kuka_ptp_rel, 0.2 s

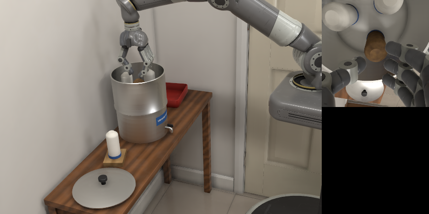R joints -34 47 -38 66 2 90 134, 715 155 988, -1 0 -100, -95 -30 1, 28, tips 0 -27 175, 30 24 177, 0 24 178, -30 24 177. Torso joints 705. Base. Camera -245 1401 1640, 50 -73 -47, -84 -53 -7

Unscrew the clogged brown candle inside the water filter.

PTP_REL {A1 -0.11, A2 -0.12, A3 -0.01, A4 0.39, A5 0.13, A6 -0.31, A7 0.04}
GRIP(26.7)
SET_thumb({thumb_x 0.0, thumb_y 2.3, thumb_z 0.1})
SET_index({index_x 0.0, index_y -4.2, index_z -0.5})
SET_middle({middle_x 0.0, middle_y -4.1, middle_z -0.5})
SET_ring({ring_x 0.0, ring_y -4.2, ring_z -0.5})
